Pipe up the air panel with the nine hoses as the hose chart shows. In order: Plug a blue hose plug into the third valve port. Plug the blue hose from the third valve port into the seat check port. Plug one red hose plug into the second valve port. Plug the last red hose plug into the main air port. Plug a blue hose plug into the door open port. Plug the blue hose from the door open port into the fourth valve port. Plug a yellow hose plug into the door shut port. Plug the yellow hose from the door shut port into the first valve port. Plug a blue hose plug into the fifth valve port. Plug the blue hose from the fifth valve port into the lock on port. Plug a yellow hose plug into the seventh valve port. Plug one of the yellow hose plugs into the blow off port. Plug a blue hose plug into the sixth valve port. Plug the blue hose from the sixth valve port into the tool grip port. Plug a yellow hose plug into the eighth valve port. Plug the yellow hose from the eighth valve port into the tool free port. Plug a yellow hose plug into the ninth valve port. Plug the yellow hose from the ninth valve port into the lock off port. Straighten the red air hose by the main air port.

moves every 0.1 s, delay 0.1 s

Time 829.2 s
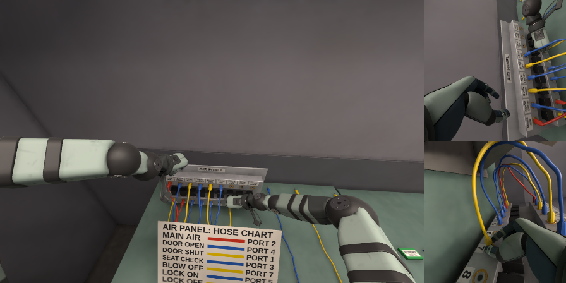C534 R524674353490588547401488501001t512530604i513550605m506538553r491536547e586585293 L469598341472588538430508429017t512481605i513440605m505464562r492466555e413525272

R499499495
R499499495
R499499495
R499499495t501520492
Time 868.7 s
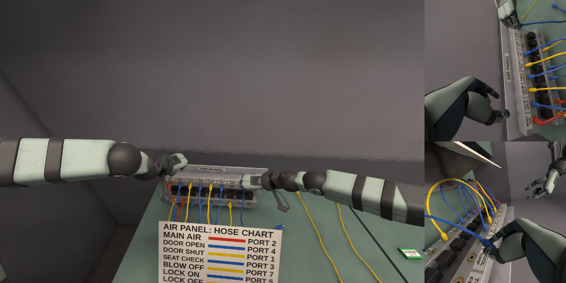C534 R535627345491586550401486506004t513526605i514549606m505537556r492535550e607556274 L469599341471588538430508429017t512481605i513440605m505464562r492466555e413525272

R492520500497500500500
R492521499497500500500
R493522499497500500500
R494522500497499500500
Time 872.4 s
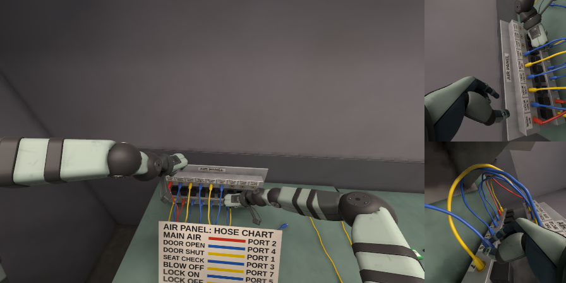C534 R520666346489594531401486507004t513526605i514549606m505537556r492535550e589579292 L469599341471588538430508429017t512481605i513440605m505464562r492466555e413525272

R490505500499499500500
R489505500499499500500
R489505501499498500500
R489505501
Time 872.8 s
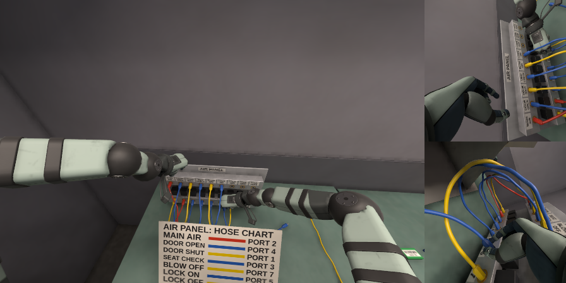C534 R516668346488595529401486506004t513526605i514549606m505537556r492535550e585581294 L469599341471588538430508429017t512481605i513440605m505464562r492466555e413525272

R491504502500498500500
R493505501500498500500
R496507501
R499508501
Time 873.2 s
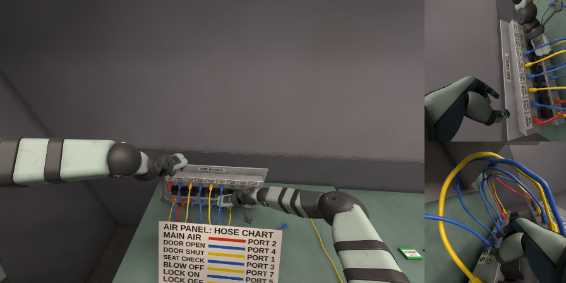C534 R512671347488595528401486503004t513526605i514549606m505537556r492535550e581584295 L469599341471588538430508429017t512481605i513440605m505464562r492466555e413525272

R500508500
R501508500
R500506500
R500503500
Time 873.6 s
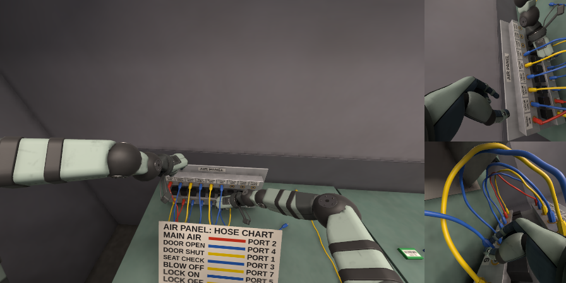C534 R512675348488595528401486503004t513526605i514549606m505537556r492535550e579587296 L469599341471588538430508429017t512481605i513440605m505464562r492466555e413525272

R500502499
hold
hold
hold
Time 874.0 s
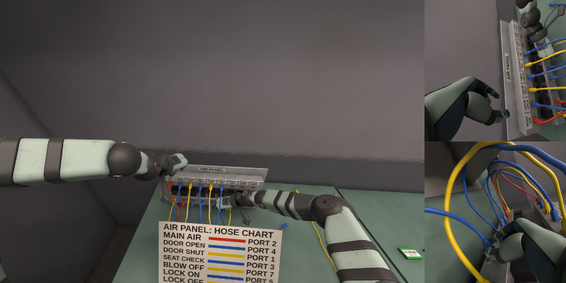C534 R511676348488595528401486503004t513526605i514549606m505537556r492535550e578588296 L469599341471588538430508429017t512481605i513440605m505464562r492466555e413525272

hold
R501499500501500500500
R502499501502501500500
R502499502503501500500
R501499501503501500500
R501499501503501500500
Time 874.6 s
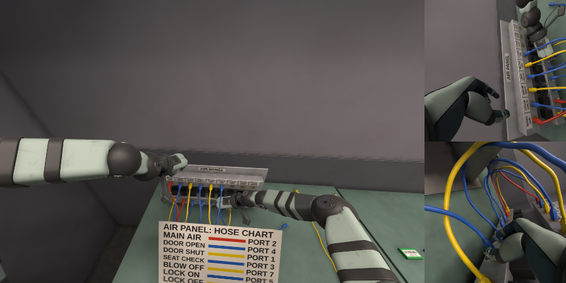C534 R512676349488595530401486503004t513526605i514549606m505537556r492535550e579588295 L469599341471588538430508429017t512481605i513440605m505464562r492466555e413525272

hold
R501499500
R501499501
R500499501
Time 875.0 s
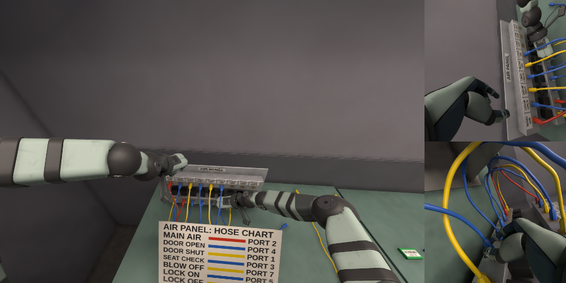C534 R512676350488594533401486504004t513526605i514549606m505537556r492535550e579588295 L469599341471588538430508429017t512481605i513440605m505464562r492466555e413525272

R500499501
hold
R501499501
Re500505499
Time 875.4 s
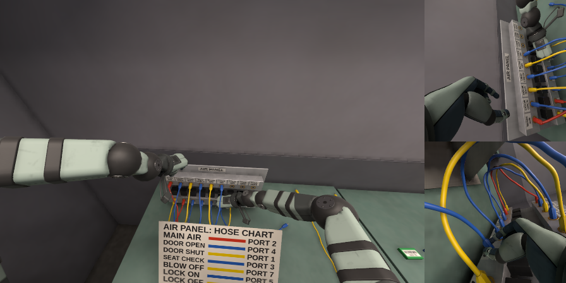C534 R512676351488594532401486504004t513526605i514549606m505537556r492535550e578588295 L469599341471588538430508429017t512481605i513440605m505464562r492466555e413525272

R500499500
hold
hold
hold
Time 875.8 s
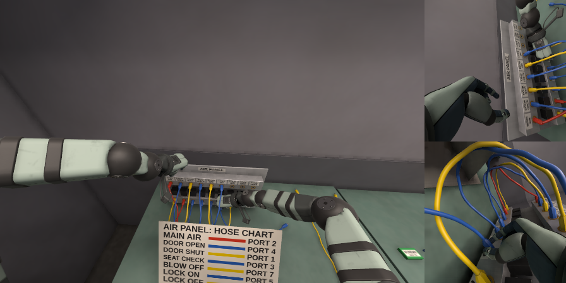C534 R512676351488594532401486504004t513526605i514549606m505537556r492535550e579589295 L469599341471588538430508429017t512481605i513440605m505464562r492466555e413525272

hold
hold
R501499499501500500500
R501499500503500500500
R500499500504500500500
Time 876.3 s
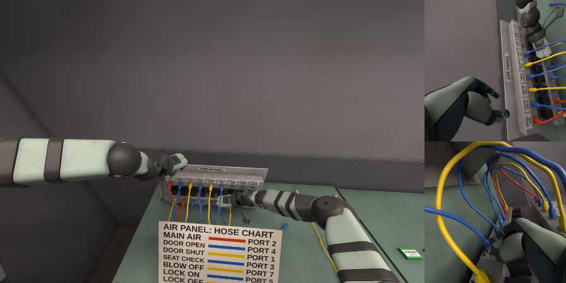C534 R512675351488594533401486504004t513526605i514549606m505537556r492535550e579589295 L469599341471588538430508429017t512481605i513440605m505464562r492466555e413525272

R500498499505500499500
R500498499505500499500
R500498500504500499500
R500498499504500500500
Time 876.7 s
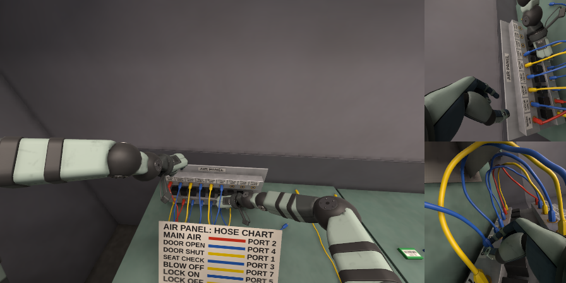C534 R512675351489591539401487503004t513526605i514549606m505537556r492535550e580589295 L469599341471588538430508429017t512481605i513440605m505464562r492466555e413525272

R500498499505500500500t500507498
R500498499505500499500i501493497
R500498499504500499500t500508498m500500499r500500499
R500498499504500500500t500509498i501492497
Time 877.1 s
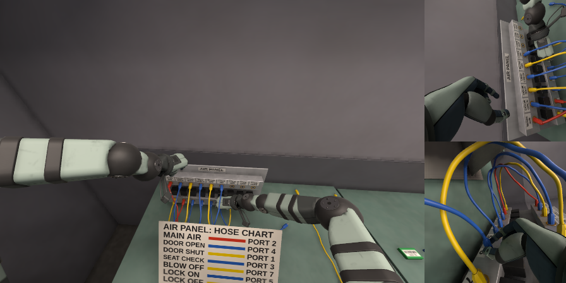C534 R512674352490589545401488502004t514526605i514548605m505537556r492535550e581588295 L469599341471588538430508429017t512481605i513440605m505464562r492466555e413525272

Rm500500498r500501498
hold
Rt500510497i501491497m500501498
Rt500511496i501490496
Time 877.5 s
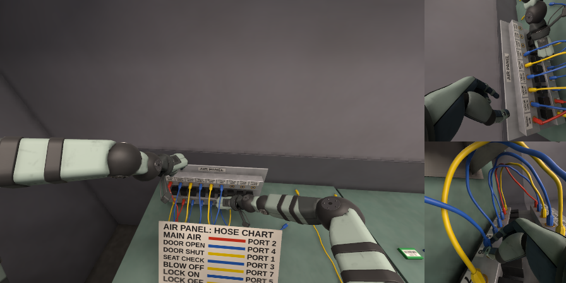C534 R512674352490587547401487502003t514526605i514548605m505537554r492536548e581588295 L469599341471588538430508429017t512481605i513440605m505464562r492466555e413525272

Rt500517494i502485493
Rt502525489i505477488
Rt502528488i505475487
Rr500500499
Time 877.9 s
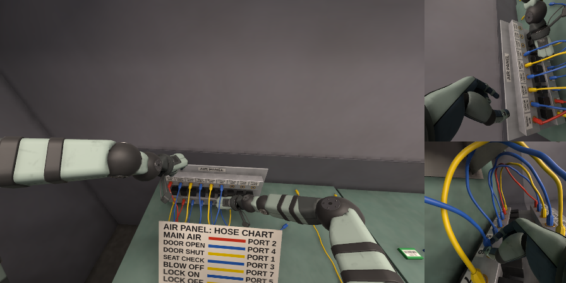C534 R512674352490587547401487502002t514527604i514547604m505538553r492536548e581588295 L469599341471588538430508429017t512481605i513440605m505464562r492466555e413525272

hold
Ri505476487
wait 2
Rt503531485i506473484
Rt503532484i506472483
Rt503533483i507471482
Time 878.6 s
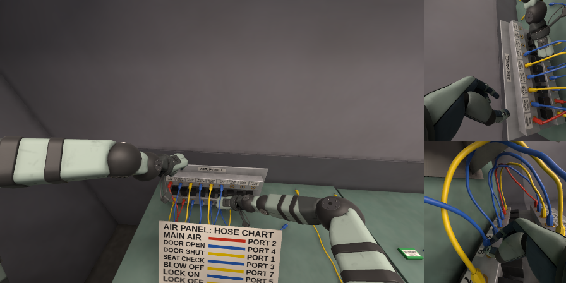C534 R512674352490587547401487502002t514528605i514546605m505538553r492536547e581588295 L469599341471588538430508429017t512481605i513440605m505464562r492466555e413525272

hold
hold
R500500500
R500500501
hold
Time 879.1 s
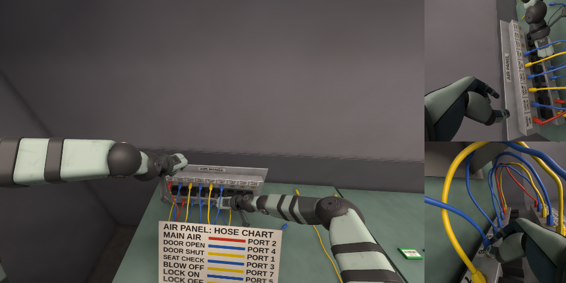C534 R512674352490588547401487502001t514528604i514546605m505538553r492536547e581588295 L469599341471588538430508429017t512481605i513440605m505464562r492466555e413525272

R500499502
R501500503
R501500503
R501499504
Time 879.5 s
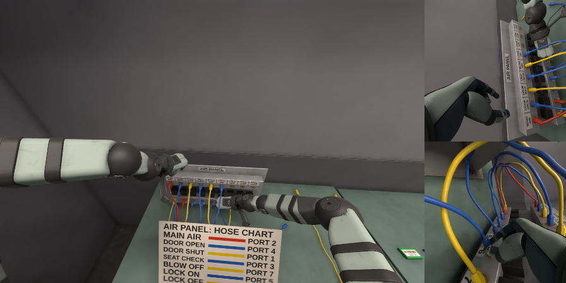C534 R512675352489588547401487502001t514528604i514546605m505538553r492536547e581589295 L469599342471588538430508429017t512481605i513440605m505464562r492466555e413525272

R501499505
hold
R502500505
R502500505
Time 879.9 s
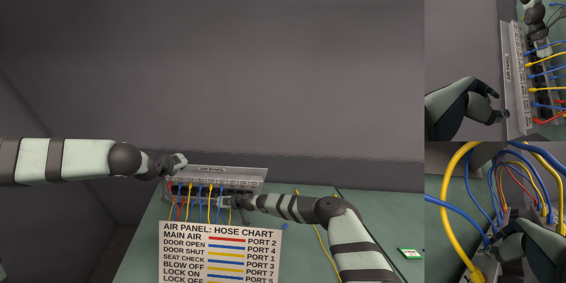C534 R512674353489588547401487501001t514528604i514546605m505538553r492536547e580589295 L469599342471588538430508429017t512481605i513440605m505464562r492466555e413526273

R502500506
hold
R502501507t501532483
R502501508
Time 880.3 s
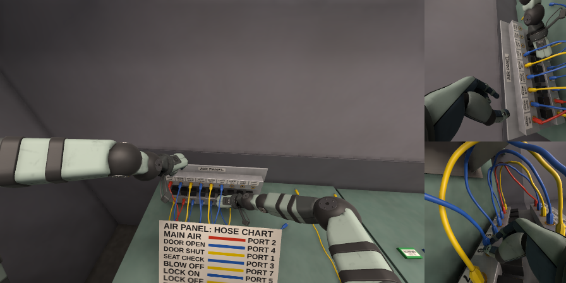C534 R512674354489588547401487501001t515528604i514546605m505538553r492536547e580589296 L469599342471588538430508429017t512481605i513440605m505464562r492466555e413526273

R503500508
R503500509
R503501510
R504501510
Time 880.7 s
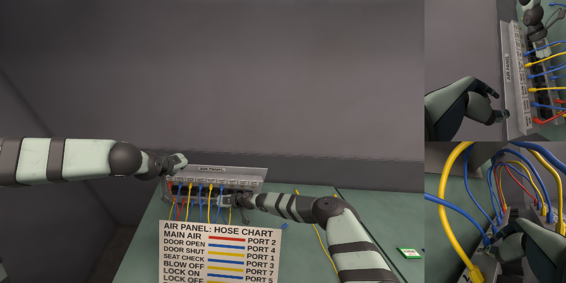C534 R512674355489588546401487501001t515529604i514547605m505538553r492536547e580589296 L469599342471588538430508429017t512481605i513440605m505464562r492466555e413526274

R504501510t502532483
R504501511
hold
hold
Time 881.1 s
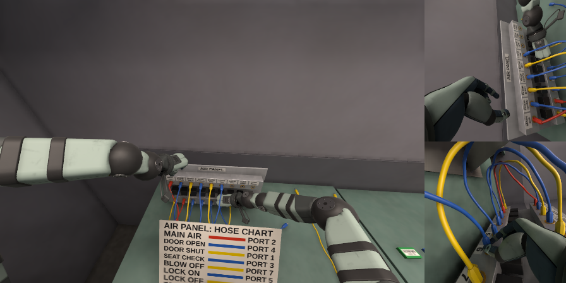C534 R512674356489588546401487501001t517529604i514547605m505538553r492536547e579589297 L469599342471588538430508429017t512481605i513440605m505464562r492466555e414526274

R504502510
R505502510
hold
R505502510
R506501511
hold
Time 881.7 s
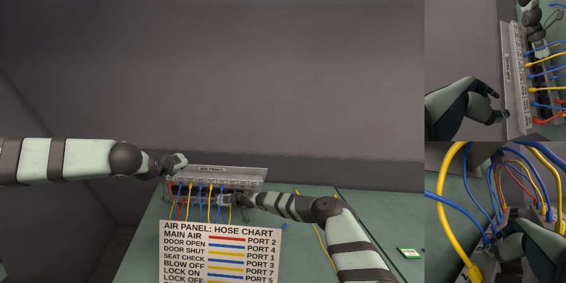C534 R512674356489588546401487501001t518529604i514547605m505538553r492536547e579589297 L469599342471588538430508429017t512481605i513440605m505464562r492466555e414526274

hold
hold
R505502506t500530485i506472484
R504502505t499527487i505474486
R504501504t499525489i505476488
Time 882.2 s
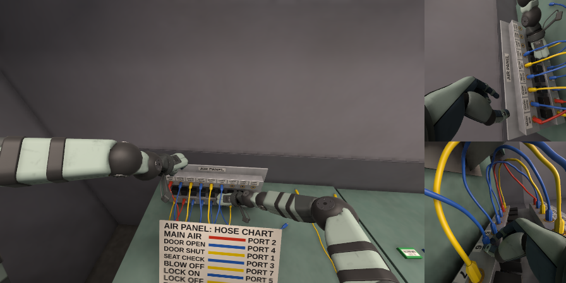C534 R513674356489588547401487501001t517529604i514547605m505538553r492536547e579589297 L469599342471588538430508429017t512481605i513440605m505464562r492466555e414526274

R504501502t499524489i505477488
R503501501501501499500t499523490i504477489
R503501500t499522491i504478490
R502501499
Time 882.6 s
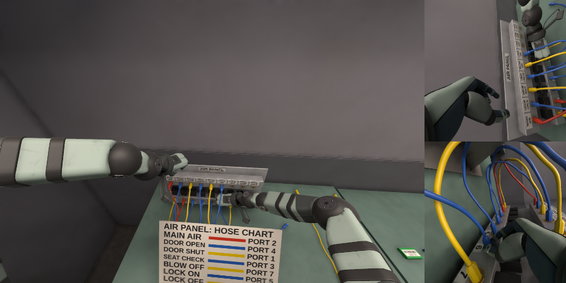C534 R513674355489588547401487501001t517529604i514547605m505538553r492536547e580589296 L469599342471588538430508429017t512481605i513440605m505464562r492466555e414526273

R502501498i504479490
R502501497t500522491
R502501496t500521491
R501501495
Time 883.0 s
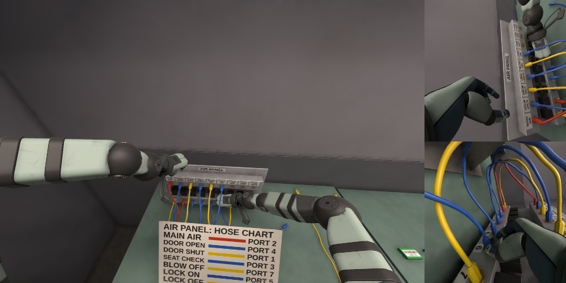C534 R513674354490587548401487502001t515529604i513547605m505538553r492536547e580588295 L469599341471588538430508429017t512481605i513440605m505464562r492466555e413525272

R501500495
R501500495
hold
Rt503520491i504480490
hold
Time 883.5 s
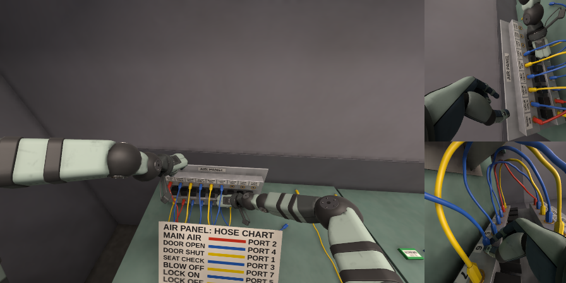C534 R513674354490587548401487502001t514529604i513547605m505538553r492536547e581588294 L469599341471588538430508429017t512481605i513440605m505464562r492466555e413525271

R501499498500500500500 L501496498
hold
L501498498
hold
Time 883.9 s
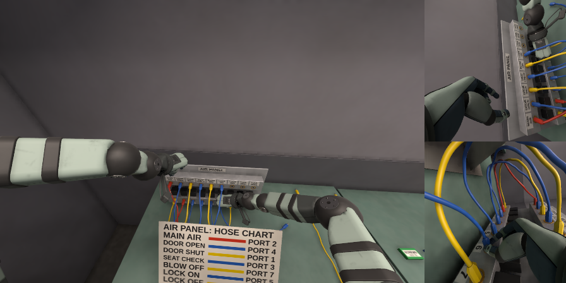C534 R513673354490587548401487502000t515530604i513547605m505538553r492536547e581588295 L469598341471588538430508429017t512481605i513440605m505464562r492466555e413525271

Rt502517494i503482492
Rt501507498i501492497
Rt500499500i499500500
Ri499501500
Ri500501500
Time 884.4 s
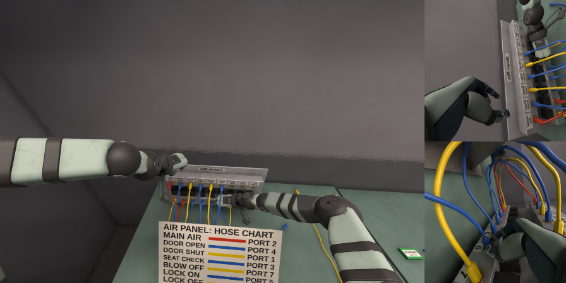C534 R513673354490587548401487502002t515529604i514548606m505538553r492536547e581588295 L469598341471588538430508429017t512481605i513440605m505464562r492466555e413525271

Rt500499500
Rt500498499i499501499
Rt500494500i499506499m500500502r500499502
Rt499491500i499511499m500499503r500499504
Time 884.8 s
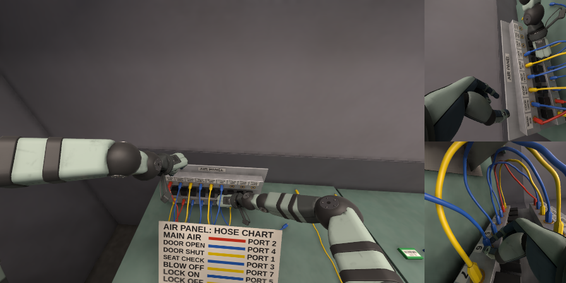C534 R513674354490587548401488502006t515526604i513551605m505538553r492536547e580588295 L469598341471588538430508429017t512481605i513440605m505464562r492466555e413525271

R500499499t498493501i499509500m500499506r500498506
Ri500505500m500499504r500498505
Rm500500505r500499504
Rm500500504r500500503
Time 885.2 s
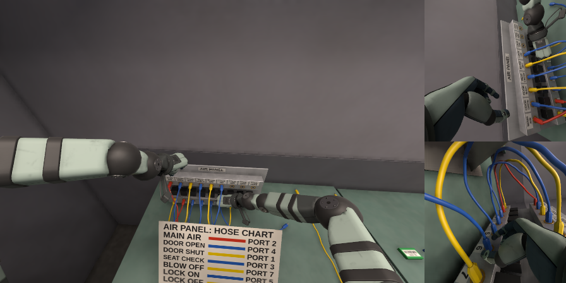C534 R513674354490587548401488502016t513519605i513560605m505537559r492533553e580588295 L469598341471588538430508429017t512481605i513440605m505464562r492466555e413525271

Rm500499503
Rm500500502
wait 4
R500496499
R500494499
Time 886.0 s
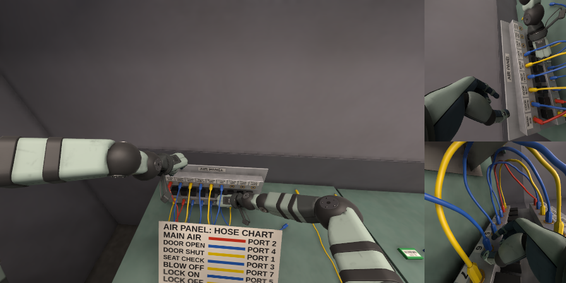C534 R513673354490587548401488502016t513519605i513560605m505537562r492534555e580588295 L469598341471588538430508429017t512481605i513440605m505464562r492466555e413525271

hold
hold
hold
R501499495
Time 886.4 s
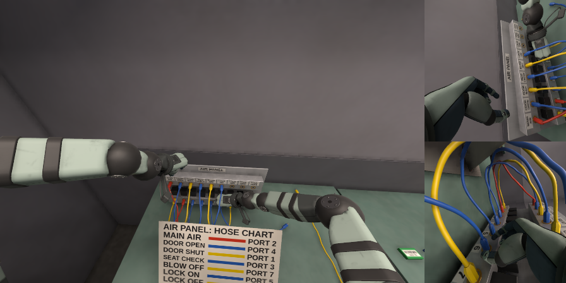C534 R513672354490587548401488502016t513519605i513560605m505537562r492534555e581587295 L469598341471588538430508429017t512481605i513440605m505464562r492466555e413525271

R501497491
R502494490
R503492490499500500500
R505492491497501501500
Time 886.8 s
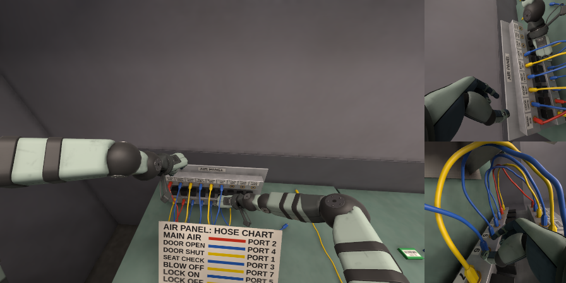C534 R513671351490587548401488502016t513519605i513560605m505537562r492534555e582585294 L469598341471588538430508429017t512481605i513440605m505464562r492466555e413525271

R508494492495502502500
R512496493494503502500
R514496493494503502500
R516496494495503501500
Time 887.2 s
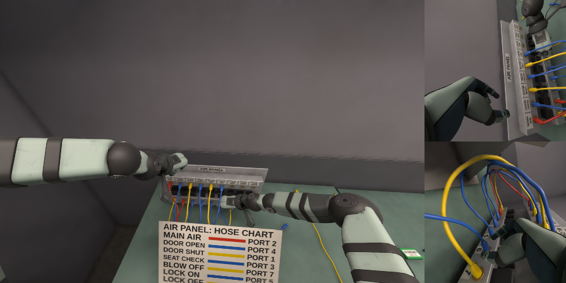C534 R517669348489590542401486506016t513519605i513560605m505537562r492534555e586582293 L469598341471588538430508429017t512481605i513440605m505464562r492466555e413525271

R517495494496503501500
R518494495496503500500
R519493495
R520493495498501500500
